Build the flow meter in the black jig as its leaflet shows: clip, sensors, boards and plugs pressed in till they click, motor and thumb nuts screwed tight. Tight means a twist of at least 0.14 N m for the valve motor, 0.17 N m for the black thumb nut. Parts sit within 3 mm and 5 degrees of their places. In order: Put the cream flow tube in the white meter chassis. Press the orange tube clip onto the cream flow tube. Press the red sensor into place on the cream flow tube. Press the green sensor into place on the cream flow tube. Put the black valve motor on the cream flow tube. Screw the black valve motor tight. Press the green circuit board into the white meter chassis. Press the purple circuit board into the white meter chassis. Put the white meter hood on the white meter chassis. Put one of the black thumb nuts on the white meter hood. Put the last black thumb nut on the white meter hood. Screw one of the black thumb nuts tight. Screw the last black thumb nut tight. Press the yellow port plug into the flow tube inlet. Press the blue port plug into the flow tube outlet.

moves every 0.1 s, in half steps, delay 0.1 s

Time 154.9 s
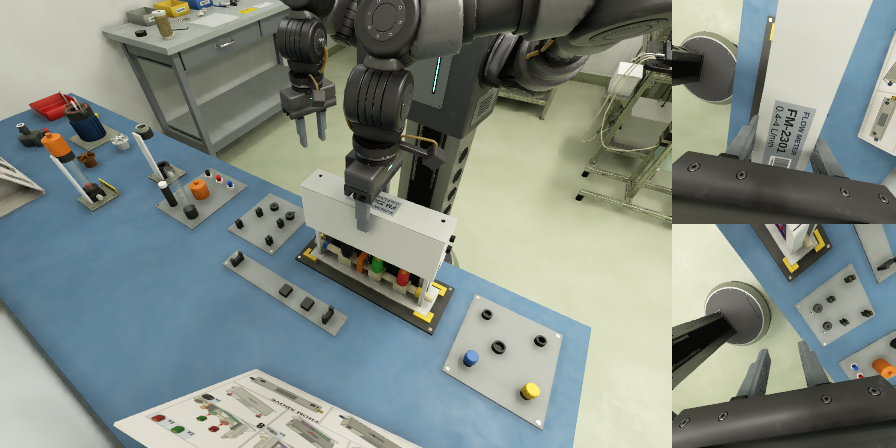C547 R483605415500600500415500447038e447516463 L513603353500600500445500417058e574518350

L506496518500504500500
L499498502
hold
hold
hold
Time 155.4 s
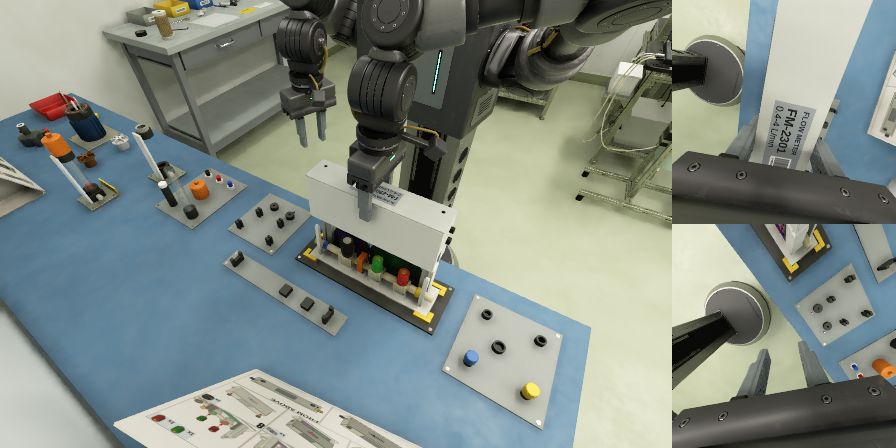C547 R483605415500600500415500447038e447516463 L514602355500600500443500418058e574516351

hold
L499498502
L499498502
hold
hold
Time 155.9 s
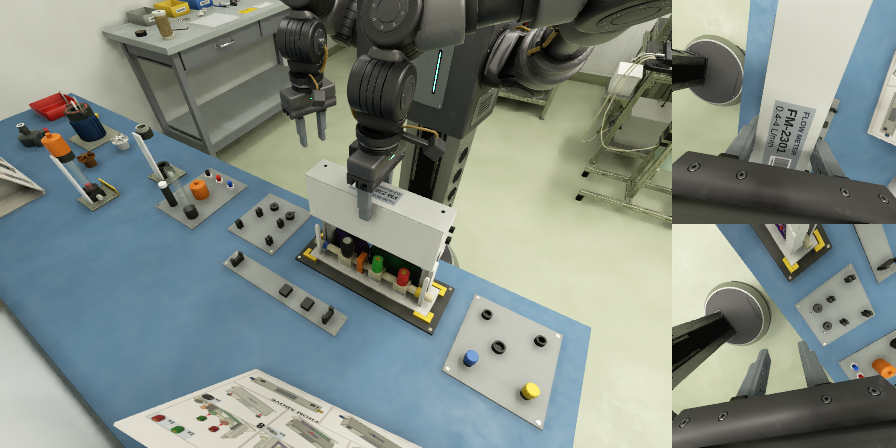C547 R483605415500600500415500447038e447517463 L514602356500600500443500418058e574516351

hold
L502514501
L502528501
L502536501
L500532500
L502538501
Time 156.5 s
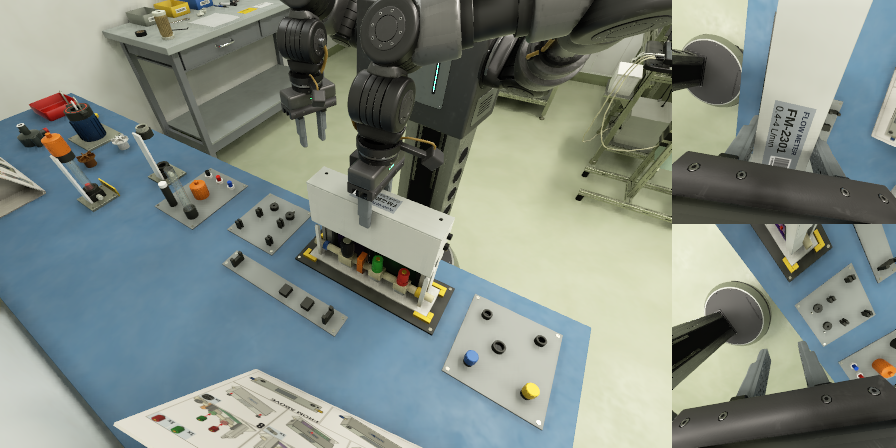C547 R483605415500600500415500447038e447517463 L514609356500600500443500418058e573520349

L502546501
L500558504
L500564504
L500566504
L500566504
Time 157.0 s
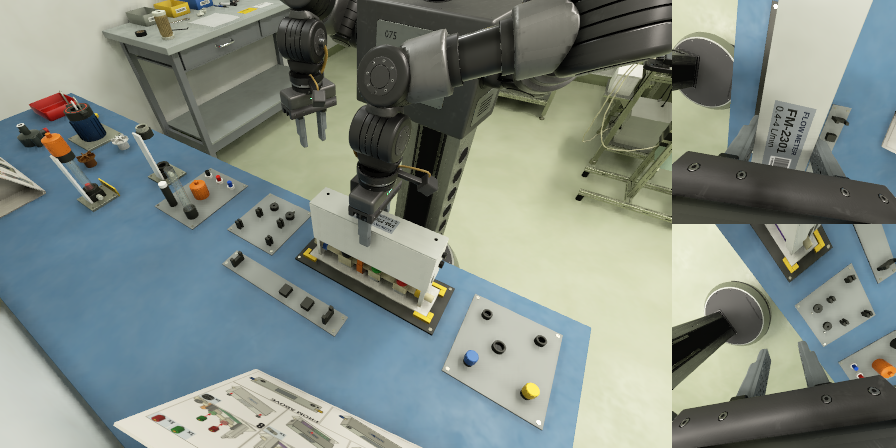C547 R483605415500600500415500447038e447517463 L514623355500600499444499417058e570529345

L500558504e485534489
L500548504e485526494
L500534504
L500524504
L500512504
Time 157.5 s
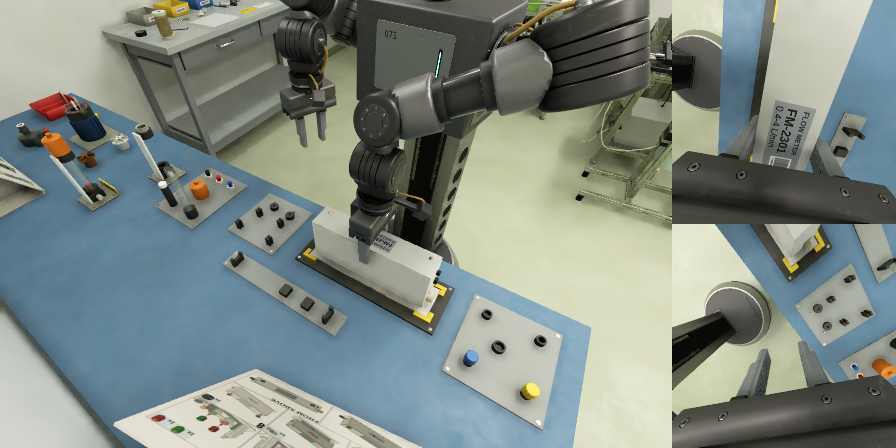C547 R483605415500600500415500447038e447516463 L514635355500600499444500417058e567536343

hold
hold
L500500504500500500516
R496502505500502500500 L500494504
R474510521500518500500 L500464504
R448522541500536500500 L499426502
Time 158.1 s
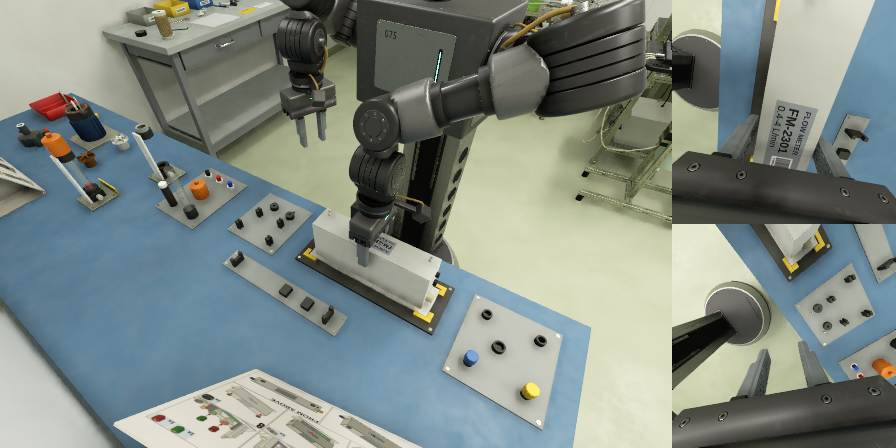C547 R482605416500600500414500449038e446517465 L514635356500600500444500417074e567535343

R427530556500550500500 L493400506500496500500
R417534563500556500500 L486396514501490498496
R412536565500558500500 L471422529501476498500
R412536565500558500500e445530579 L455458540500460500490
R412536565500560500500 L440488555500446500500
